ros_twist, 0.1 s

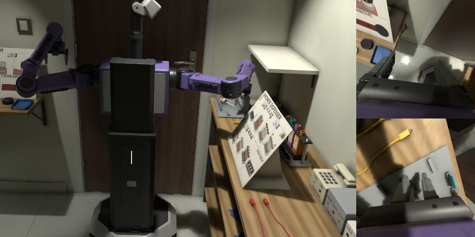R 170 -570 76, -5 7 -100, 30 95 5, 30. L 257 449 252, 41 14 -90, 19 -98 -7, 94. Base. Camera -1715 -136 828, 91 -5 -41, -3 -100 5

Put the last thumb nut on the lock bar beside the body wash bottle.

right_twist: {linear: {x: -0.031, y: -0.139, z: -0.027}, angular: {x: 0.18, y: -0.22, z: -1.33}}
right_gripper: {position: 0.030}
left_twist: {linear: {x: 0.000, y: 0.000, z: 0.000}, angular: {x: 0.00, y: 0.00, z: 0.00}}
left_gripper: {position: 0.094}
cmd_vel: {linear: {x: 0.000, y: 0.000}, angular: {z: 0.00}}
